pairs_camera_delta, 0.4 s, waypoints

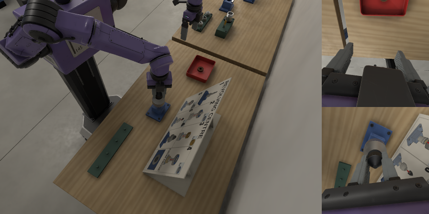R -9 -55 814, -2 52 85, 100 -5 6, 29. L 143 -378 950, -3 52 85, -60 68 -43, 94. Base. Camera 809, 3 -52 -85

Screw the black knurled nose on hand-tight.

R: position x=-1 y=+0 z=+1 rotation rx=+0.8 ry=-14.5 rz=-23.7 grip=+15 | L: position x=+0 y=+0 z=+0 | base forward=+0 left=+0 turn_left=+0.0
